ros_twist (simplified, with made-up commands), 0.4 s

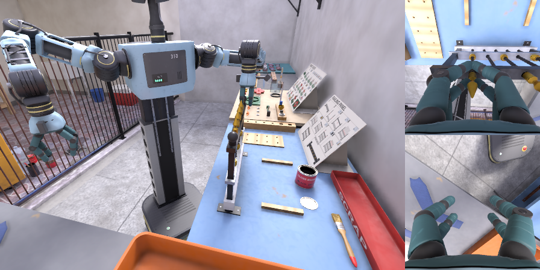R 272 -458 286, 0 0 -100, 18 98 0, 59, tips 19 -38 131, 19 37 131, -19 37 131, -19 -37 131. L 353 263 325, 0 0 -100, 68 -73 0, 0, tips 18 5 130, 19 -6 130, -19 -11 130, -19 11 130. Base. Camera 970 -341 618, -76 45 -47, 53 85 -3

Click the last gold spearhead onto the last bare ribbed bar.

right_twist: {linear: {x: -0.001, y: -0.001, z: 0.000}, angular: {x: 0.00, y: 0.00, z: 0.00}}
right_gripper: {position: 0.059}
right_thumb: {thumb_x: 0.000, thumb_y: 0.000, thumb_z: 0.000}
right_index: {index_x: 0.000, index_y: 0.000, index_z: 0.000}
right_middle: {middle_x: 0.000, middle_y: 0.000, middle_z: 0.000}
right_ring: {ring_x: 0.000, ring_y: 0.000, ring_z: 0.000}
left_twist: {linear: {x: -0.001, y: -0.001, z: -0.003}, angular: {x: 0.00, y: 0.00, z: 0.00}}
left_gripper: {position: 0.000}
left_thumb: {thumb_x: 0.000, thumb_y: 0.003, thumb_z: 0.001}
left_index: {index_x: 0.000, index_y: -0.003, index_z: 0.002}
left_middle: {middle_x: 0.000, middle_y: -0.003, middle_z: 0.002}
left_ring: {ring_x: 0.000, ring_y: 0.003, ring_z: 0.002}
cmd_vel: {linear: {x: 0.000, y: 0.000}, angular: {z: 0.000}}
